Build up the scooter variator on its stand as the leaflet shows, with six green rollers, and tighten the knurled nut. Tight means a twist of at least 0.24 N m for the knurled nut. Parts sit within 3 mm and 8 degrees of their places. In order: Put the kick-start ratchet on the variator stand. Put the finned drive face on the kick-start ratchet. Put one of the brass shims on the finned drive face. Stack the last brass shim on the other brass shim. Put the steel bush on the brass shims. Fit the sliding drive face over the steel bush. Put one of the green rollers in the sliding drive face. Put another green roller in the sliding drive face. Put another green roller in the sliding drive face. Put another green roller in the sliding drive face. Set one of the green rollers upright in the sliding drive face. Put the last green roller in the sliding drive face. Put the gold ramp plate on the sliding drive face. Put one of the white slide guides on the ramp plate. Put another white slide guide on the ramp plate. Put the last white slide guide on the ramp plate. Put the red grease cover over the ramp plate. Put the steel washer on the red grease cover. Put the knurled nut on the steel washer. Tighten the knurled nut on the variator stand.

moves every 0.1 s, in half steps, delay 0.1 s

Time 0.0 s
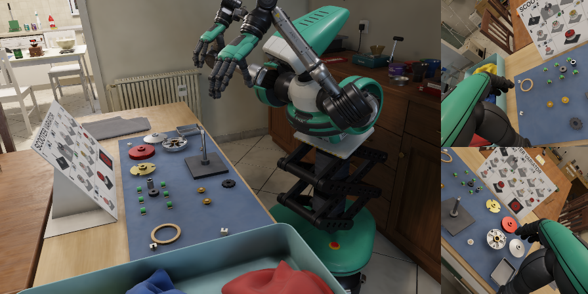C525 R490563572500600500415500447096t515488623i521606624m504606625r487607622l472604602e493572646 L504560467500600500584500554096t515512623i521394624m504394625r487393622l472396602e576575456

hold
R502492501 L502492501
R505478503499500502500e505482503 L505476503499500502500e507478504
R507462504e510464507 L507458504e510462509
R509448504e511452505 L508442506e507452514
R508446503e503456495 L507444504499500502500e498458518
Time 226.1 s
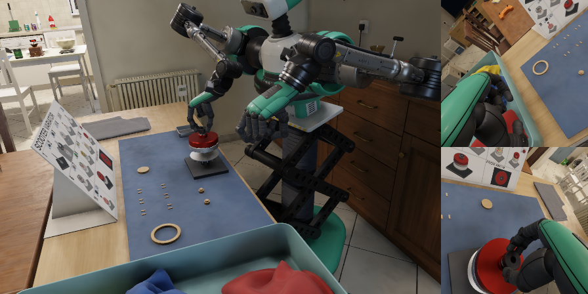C525 R477604510499600500410499544024t515526624i524564625m507566625r490543555l478542551e469526570 L518578418500600500598500521020t517478606i517429608m506456574r490460566l479461559e617558447

R502498501498444499500t500499500i500500499m501500500e489486534
R502498501500408500500t499498500i500501500m501501500
R502498501500390500500t499498500i500502500m500502500e471486582
R501500503498388499500t499498500i500502501m500502500
R501500503498388499500t499496500i500503500m500503500e464510606
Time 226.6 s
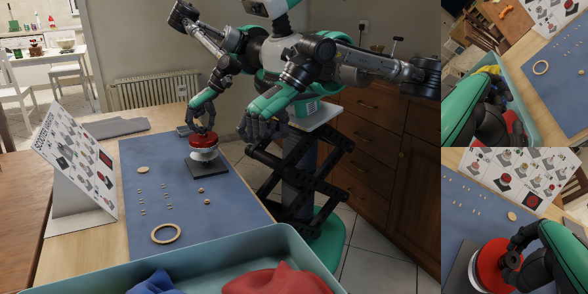C525 R478604510500600501401500486028t515524624i524567625m507568625r490543555l478542551e465523582 L518578418500600500598500521020t517478606i517429608m506456574r490460566l479461559e617558447

R501498503498388499500t500497500i500505500m500504500r500499502l500499501
R501498503498388499500e474530603
R501500503498392499500r500499505l501498505e485524586
R501500503498404499500r500499504l501499503e493516560
R499498502498420499500r500499507l501499506
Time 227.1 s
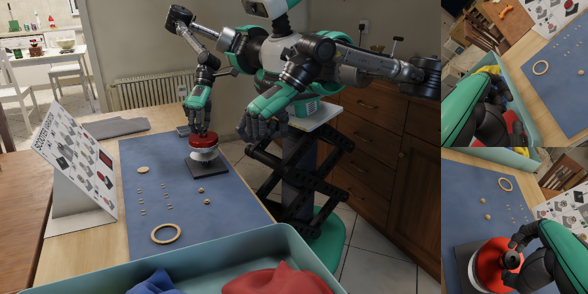C525 R478604510500600501460501408036t515521624i524572625m507573625r490542558l478540553e458528607 L518578418500600500598500521020t517478606i517429608m506456574r490460566l479461559e617558447

R497498501497426498500
R497500501497426498500r500500504l500499504e477568516
R496500499498424499500
R497500501499422497500l500500501
R498500499499412497500
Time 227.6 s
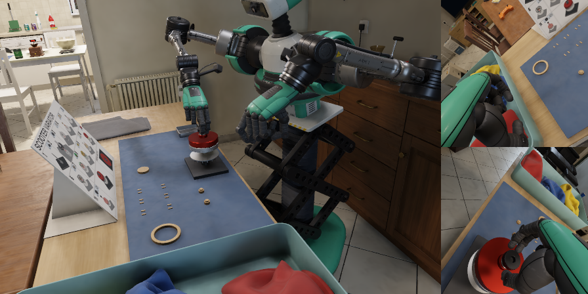C525 R478604510499600500530501405037t515521624i524572625m507573625r490541566l479539559e454540613 L518579418500600500598500521020t517478606i517429608m506456574r490460566l479461559e617558447

R500500500501400498500
R500500500500392500500e494542423
R500500500498388499500 L500500500
R500500500500386500500e511518399
R500502500501388498500
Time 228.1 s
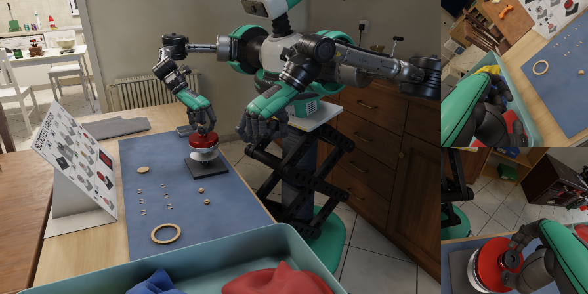C525 R477604510499600499594500465037t515521624i524572625m507573625r490541566l479539560e451553598 L518578418500600500598500521020t517478606i517429608m506456574r490460566l479461559e617557447

R501500498502398501500e524502407
R501502498502414501500
R500500500502446501500
hold
R499500502501496503500
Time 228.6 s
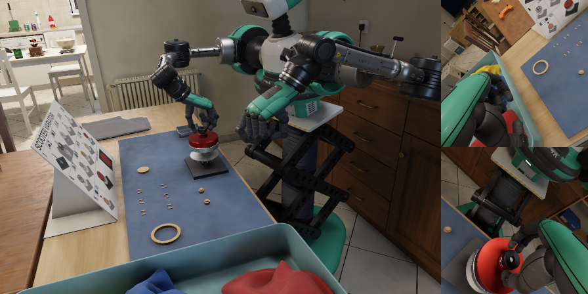C525 R477604510501600500590499544037t515521624i524572625m507573625r490541566l479539560e456555578 L518579418500600500598500521020t517478606i517429608m506456574r490460566l479461559e617558447

hold
Rm500498500
R500498500502506501500t500506501i500494501m500495500
R500498500502512501500t500510501i500491501m500495500
R500498500500530500500t500504500i499495500m500495500e492494523
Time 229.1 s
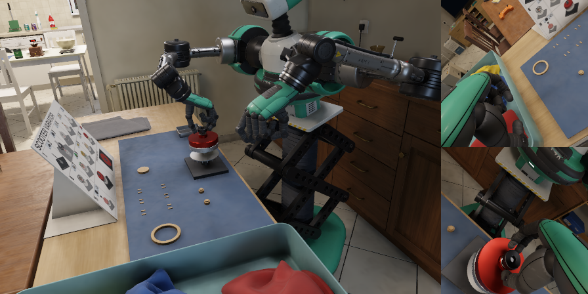C525 R477604510500600500589500545034t515522624i524571625m507571625r490541566l479539560e456555577 L518578418500600500598500521020t517478606i517429608m506456574r490460566l479461559e617558447

R502500501500550500500t500505500i499496500
R501500503499576502500t501505499i499496499m499497499
R499500502499600502500t501509497i499494498m499496498r500500497l500500498e477492591
R500500500500612500500t502511497i499494498m500495498l501500497
R500498500500616500500m500495498r500500497e491478603
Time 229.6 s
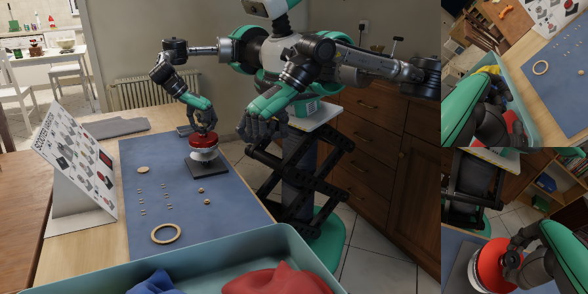C525 R477604511499600500600501491024t515527625i524565626m506568625r490541565l479539559e452554591 L518578418500600500598500521020t517478606i517429608m506456574r490460566l479461559e617558447

R500498500498612499500r500500497l501501497e501464592
R500498500497608501500t501509498
R500498500497598501500r500500497l500500498
R500498500497586501500r499500497l500500498e520434531
R498498499500576500500
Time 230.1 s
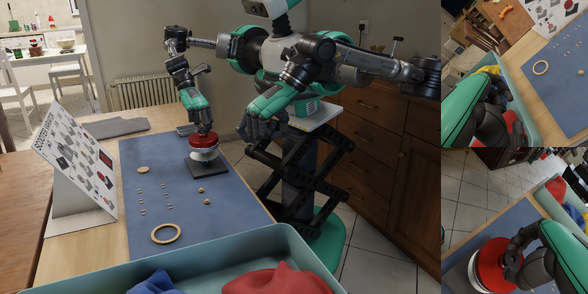C525 R478604510499600501547501412024t515528624i524565626m506568625r491541560l479540555e452544612 L518578418500600500598500521020t517478606i517429608m506456574r490460566l479461559e617558447

R500498500500574500500r500501497l500501498e526426493
R500498500500574500500e518452488
R500498500500576500500e508476481
R498498499500582500500t500509498r499501499l500501499
R498498499502592501500
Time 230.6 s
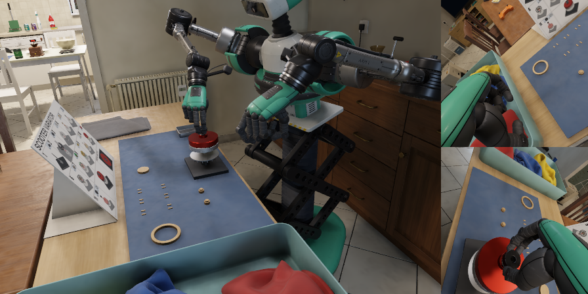C525 R478604510500600500480500402024t515528624i524565626m506568625r490541557l479541552e457530611 L518579418500600500598500521020t517478606i517429608m506456574r490460566l479461559e617558447

R498498499502604501500e518468416
R498500499502612501500
R498500499500614500500e535474391
R500500500502616501500
R499500502502616501500
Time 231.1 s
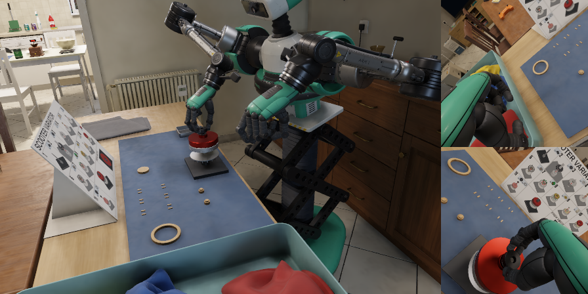C525 R478604510501600500409501458024t514527624i524565625m506567625r490542556l478542551e462524590 L518578418500600500598500521020t517478606i517429608m506456574r490460566l479461559e617558447

R500500500502616501500e534514410
R499500502502610501500
R499498502502596501500
R499498502502574501500
R502500501500540500500
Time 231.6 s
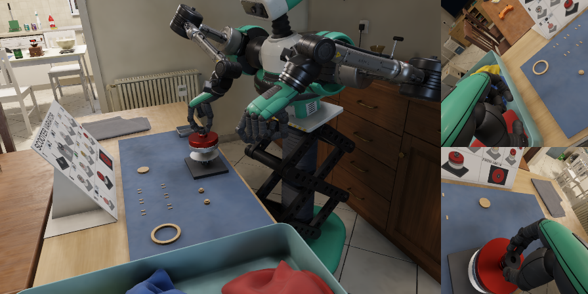C525 R477604510500600500416500554024t514527624i524565625m506567625r490542556l478542551e469527569 L518579418500600500598500521020t517478606i517429608m506456574r490460566l479461559e617558447

hold
R502498501
Re506492499
hold
hold
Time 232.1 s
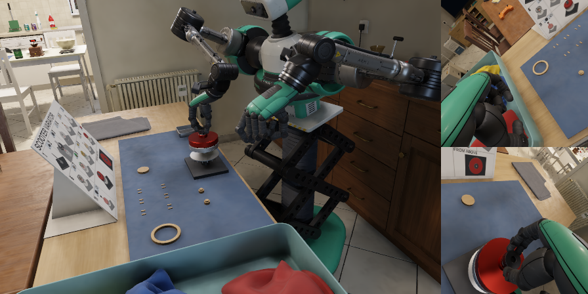C525 R477604510500600500427500568024t514527624i524565625m506567625r490542556l478542551e470528566 L518578418500600500598500521020t517478606i517429608m506456574r490460566l479461559e617558447

R502498501500492500500t501507498i500497499m500497499
R502498501500478500500t500501500i500499500m500499500
R502498501500444500500t500499500i500501500m500501500
R500498500500410500500t499498500m500502500
R502500501500394500500t499498500i500502500m500502500e475476565
